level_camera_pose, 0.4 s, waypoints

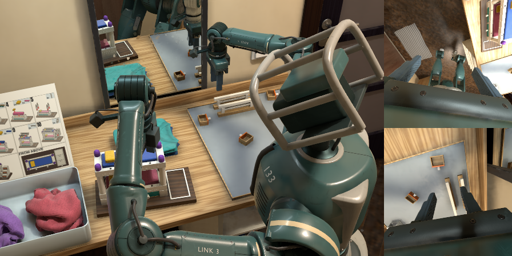R 76 1039 1463, 0 100 0, -29 0 96, 52. L -125 771 767, 0 100 0, 28 0 96, 110. Base. Camera 1205, -1 65 76, 100 1 0
R519760616500600500471500596052 L469693442500600500528500596110 B500500500

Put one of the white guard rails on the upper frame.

R531768630500600501469500595052
